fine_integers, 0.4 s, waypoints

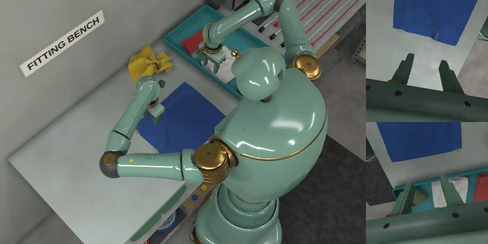R 449 -176 1015, 0 0 -100, 100 -1 0, 48. L 451 173 1015, 1 0 -100, -100 1 -1, 48. Base. Camera -160 648 2330, 34 -36 -87, -72 -69 1
44933,-17600,101459,22265,22120,50,4834,45082,17323,101506,-22103,22237,-144,4786,0,0,0

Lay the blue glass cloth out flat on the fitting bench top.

44942,-17730,94757,22285,22070,138,4834,45055,17367,94789,-22079,22217,-222,4785,-16,-2,0
